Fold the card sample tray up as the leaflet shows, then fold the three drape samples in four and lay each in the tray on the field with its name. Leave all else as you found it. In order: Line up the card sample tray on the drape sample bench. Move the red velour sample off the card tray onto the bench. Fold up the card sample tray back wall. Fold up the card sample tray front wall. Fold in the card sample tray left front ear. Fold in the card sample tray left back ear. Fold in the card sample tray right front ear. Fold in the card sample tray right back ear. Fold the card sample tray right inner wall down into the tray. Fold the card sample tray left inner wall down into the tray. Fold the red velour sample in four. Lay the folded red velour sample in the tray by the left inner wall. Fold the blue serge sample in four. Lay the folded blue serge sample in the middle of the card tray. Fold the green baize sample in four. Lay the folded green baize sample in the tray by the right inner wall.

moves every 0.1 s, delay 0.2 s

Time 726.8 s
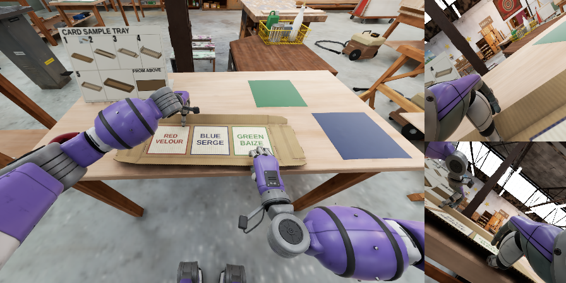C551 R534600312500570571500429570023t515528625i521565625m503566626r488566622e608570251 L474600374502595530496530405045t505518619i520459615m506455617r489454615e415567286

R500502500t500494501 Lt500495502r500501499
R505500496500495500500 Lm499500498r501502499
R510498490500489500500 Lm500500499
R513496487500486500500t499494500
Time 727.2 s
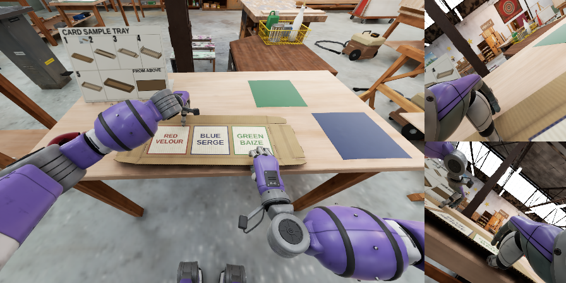C551 R535600311499570571499429570023t516527625i521565625m503566626r488566622e609568250 L474599374502595531496531405046t505517620i520458615m505455617r488454615e415567286

R512495487500486500500t499496500
R512494487500486500500t499501500 Lt500495502
R511494487500486500500t500505499
R512494487500485501500t500506499
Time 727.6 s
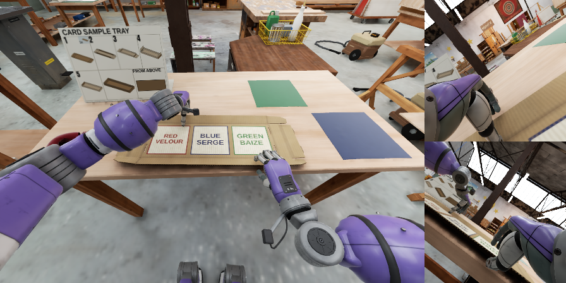C551 R539598305485570570485429568028t515522625i521565625m503566626r488566622e619555240 L474599374502595531496531405046t505517620i520458615m505455616r489454615e415567286

R511495488500486501500
R507498493500492500500
hold
R500500500
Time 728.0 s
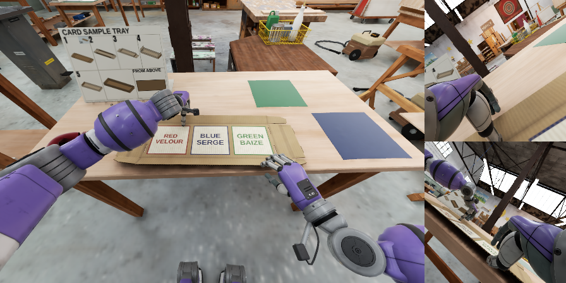C551 R543596300473570566473428564022t515528624i521565625m503566626r488566622e624543231 L474599374502595531496532405046t505517620i520458615m505455616r489454615e415567286

hold
R500499502499499500500t500497500i500503500m501503500r500503500
R504492506497495498500t500492500i500508500m501508500r500508500
R508484511494492496500t500487500i500513500m500513500r500513500
R510479512492490496500t500484500i500516500m500515500r500515500
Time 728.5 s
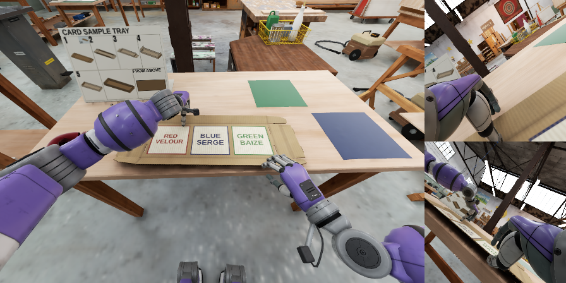C551 R543596300472570565472429565025t515527624i521567625m504567626r488568622e625541230 L474599374502595531496531405046t505517620i520458615m505455616r489454615e415567286

R509479512492490496500t500482500i500517500m500516500r500517500
R508481515492492496500t500482500i500518500m500517500r500517500
R504484518492495496500t500487500m500513500r500513500
R498489524493500497500m500508499
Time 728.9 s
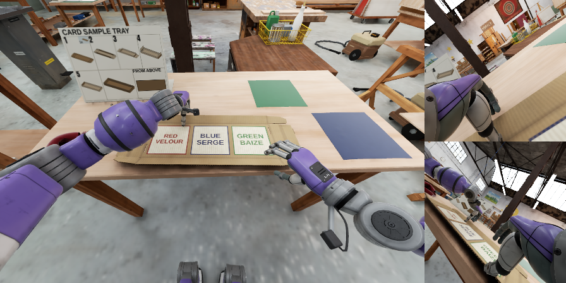C551 R546589304469578555460437567059t515510625i521584626m504584626r488585622e626532225 L474599374502595531496531405046t505517620i520458615m505455616r489454615e415567286

R492495526494505497500
R489499530493509497500
R488499534492510496500
R489500536491510496500e489514546
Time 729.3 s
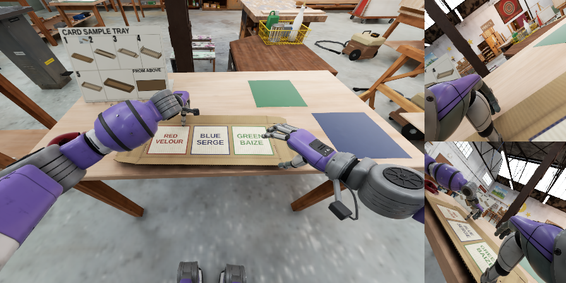C551 R546584314473585546458447574085t515497625i521596626m504597625r488597622e625535233 L474599374502595531496531405046t505517620i520458615m505455616r489454615e415567286

R489500536491511495500
R489500537491511495500
R488501535491511496500
R488502535492511497500
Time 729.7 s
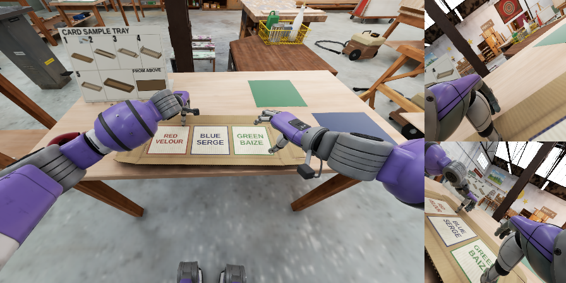C551 R542584329485591538467459585085t515497625i521596626m504597625r488597622e620540252 L474599374502595531496531405046t505517620i520458615m505455616r489454615e415567286

R487504534493511497500
R486507533493512498500e472504540
R485508533492512499500
R486508532493512499500
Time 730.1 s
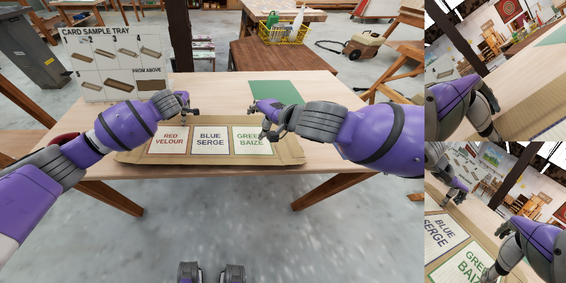C551 R538585341493595529478470593085t515497625i521596626m504597625r488597622e613542266 L474599374502595531496531405046t505517620i520458615m505455616r489454615e415567286

R487509531493511498500
R489512526494509498500
R493517518495507499500
R496521512497505500500
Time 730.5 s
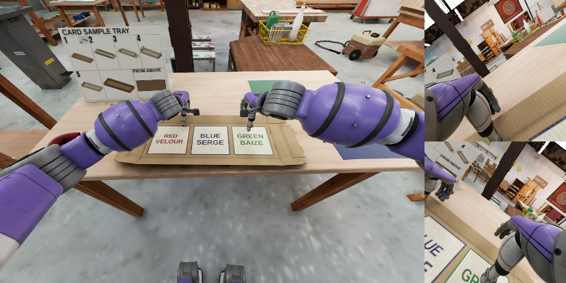C551 R533589354499598519493481598085t515497625i521596626m504597625r488597622e600544281 L474599374502595531496531405046t505517620i520458615m505455616r489454615e415567286

R498522509497503500500
R499518508498502500500
R499510505
R500503501500501500500e499498501
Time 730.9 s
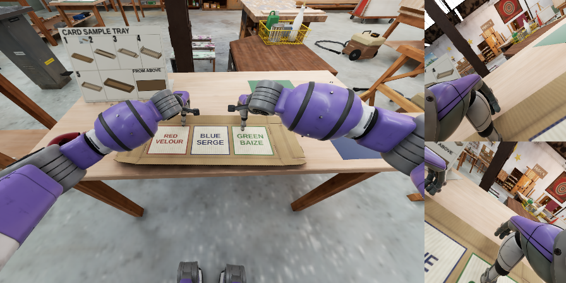C551 R530598360501599512501488599085t515497625i521596626m504597625r488597622e592548286 L474599374502595531496531405046t505517620i520458615m505455616r489454615e415567286

hold
hold
R500501501
Rt500499500i500502500m500501500r500501500 L499503501t511474505i501466510m499469509r498468507
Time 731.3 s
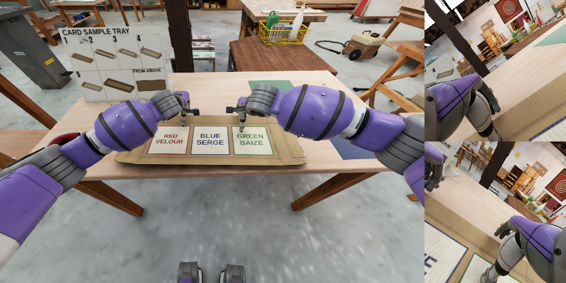C551 R530599360500599512503488599085t515497625i521596626m504597625r488597622e591548286 L474600374502595531496532405046t505517620i520458615m505455616r489454615e415567286

R499500501499500500500 L499497501t513472504i501457510m499454509r499459507
R499500501498500500500 L498494500500500500500t515477504i501459508m499460507r499457504
R499500502497500500500 L498494496497500500500t505499501i500472501m500479502
R499500501497500500500 L497498492494500501500t499510500i500485499m500488499r500487499
